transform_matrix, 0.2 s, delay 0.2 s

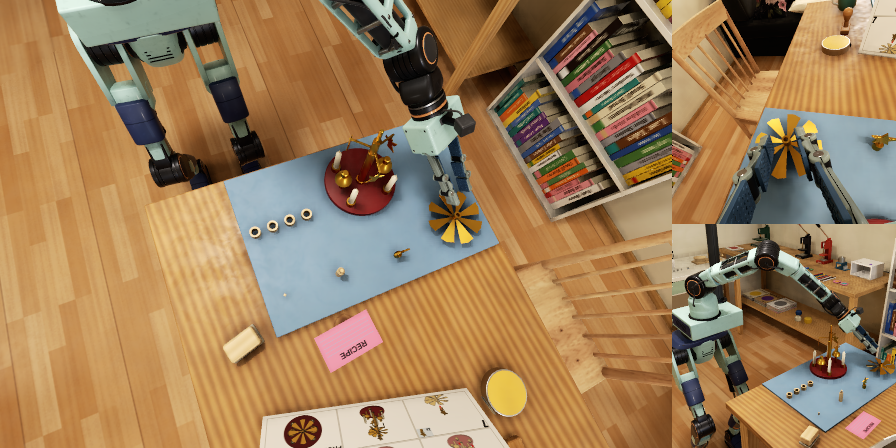R 621 503 128, 68 32 -66, 44 -90 1, 32. Base. Camera 737 122 701, -22 19 -96, 36 93 10
matrix: 0.590 0.436 0.679 0.621 0.296 -0.900 0.321 0.503 0.751 0.011 -0.660 0.128; gripper: 0.032
base: 0.000 0.000 0.000

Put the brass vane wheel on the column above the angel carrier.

matrix: 0.584 0.439 0.682 0.635 0.292 -0.898 0.328 0.515 0.757 0.008 -0.653 0.100
